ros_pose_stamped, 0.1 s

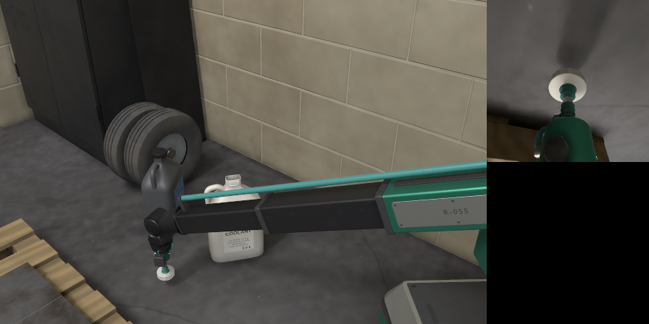R 883 -460 59, 0 0 -100, -99 17 0, 0. Camera 614 718 1155, 1 -86 -51, -100 0 -3
pose: {position: {x: 0.8829, y: -0.4600, z: 0.0585}, orientation: {x: -0.645, y: 0.764, z: 0.001, w: 0.000}}
gripper: {position: 0.0000}

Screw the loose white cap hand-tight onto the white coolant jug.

pose: {position: {x: 0.8795, y: -0.4623, z: 0.1105}, orientation: {x: -0.674, y: 0.738, z: 0.001, w: 0.000}}
